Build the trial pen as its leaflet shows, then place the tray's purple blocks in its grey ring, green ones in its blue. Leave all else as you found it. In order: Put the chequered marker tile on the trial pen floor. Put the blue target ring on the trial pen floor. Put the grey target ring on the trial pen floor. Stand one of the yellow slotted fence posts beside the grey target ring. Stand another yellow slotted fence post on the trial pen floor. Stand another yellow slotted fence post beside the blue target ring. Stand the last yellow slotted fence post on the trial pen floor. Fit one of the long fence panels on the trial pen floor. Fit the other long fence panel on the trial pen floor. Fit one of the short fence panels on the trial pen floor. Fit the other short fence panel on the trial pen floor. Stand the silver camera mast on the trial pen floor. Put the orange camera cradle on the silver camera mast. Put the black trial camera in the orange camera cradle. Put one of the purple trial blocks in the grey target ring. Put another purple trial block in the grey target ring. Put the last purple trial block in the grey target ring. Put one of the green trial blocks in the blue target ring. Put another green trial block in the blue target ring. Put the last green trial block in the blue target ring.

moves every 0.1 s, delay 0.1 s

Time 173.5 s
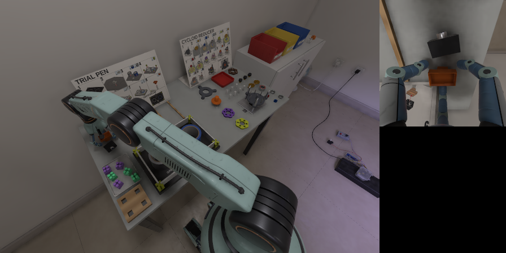C553 R391669358499600500401499484064t500460647i535520646m466520646e462582315

hold
Rt500506500i495497500m505497500
Rt500512500i490494500m510494500
Rt500512500i490494500m510494500
Rt500512500i490494500m510494500
Rt500500499i498500499m502499499
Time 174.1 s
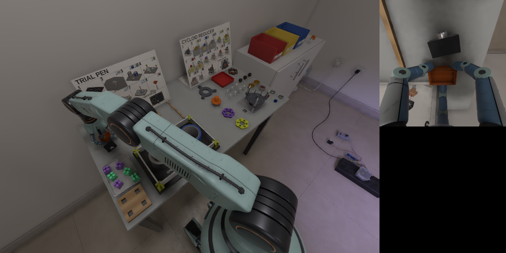C553 R391669358499600500401499484046t500470647i527515647m472516647e462582315

Rt500502498i495499498m507495497
Rt500504497i492498496m512492494
Rt500506498i491498497
Rt500508498i490498497m514493495
Rm512493496
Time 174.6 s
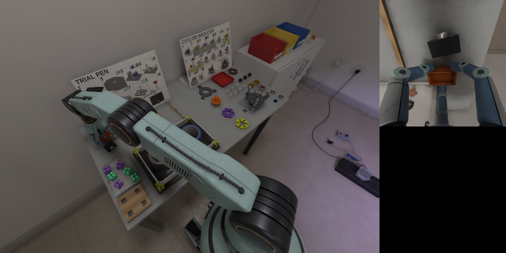C553 R391669358499600500401499484042t500472646i525513645m472515646e462582315

Ri490499498
Rt500506498i491500498
Ri493502499m512491496
R500498500
R501491500
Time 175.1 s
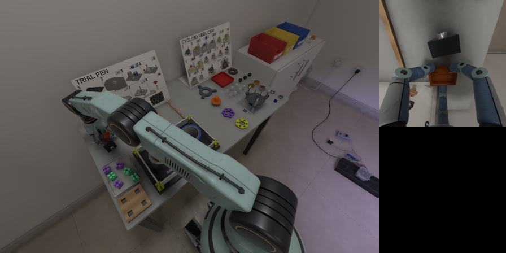C553 R391669358499600500401499484040t500474645i522512645m472517647e462582315

R503483500
R512474499i493503498m513490495
R523468498
R536467497500501500500i493497497m513492495
R545472497
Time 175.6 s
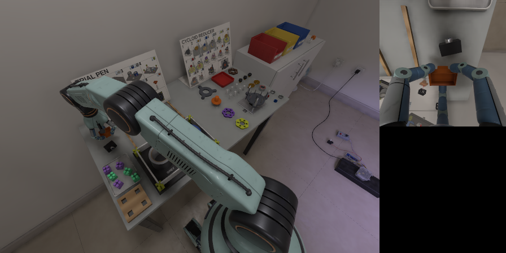C553 R401655357498600501401499485040t500474645i522512645m471516647e469561313

R549473497
R549474496
R549474496500501499500
R549474496
R549474497
